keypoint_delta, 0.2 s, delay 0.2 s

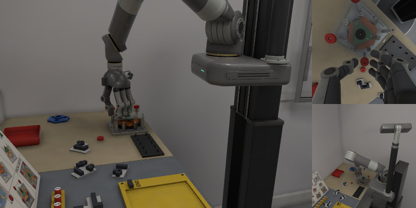R -158 371 1156, 0 100 0, 78 0 -62, 32, tips 0 -28 176, 30 26 178, 0 27 178, -30 26 178. Base. Camera 467, 0 28 96, 100 -2 0

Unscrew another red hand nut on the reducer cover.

R500501501504499497495500502t500504500i500496500m500495500r500496500 B500500500
